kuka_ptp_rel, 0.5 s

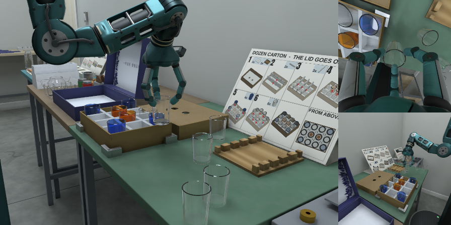R joints 29 -1 114 43 -109 102, 360 -74 158, 1 0 -100, -43 -91 0, 48, tips 0 -33 152, 28 16 152, -27 16 152. Torso joints 826. Base. Camera -221 -672 363, 69 67 -28, 70 -71 0

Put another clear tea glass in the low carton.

PTP_REL {A1 -16.45, A2 4.37, A3 -2.88, A4 0.35, A5 -1.21, A6 1.27}
GRIP(32.8)
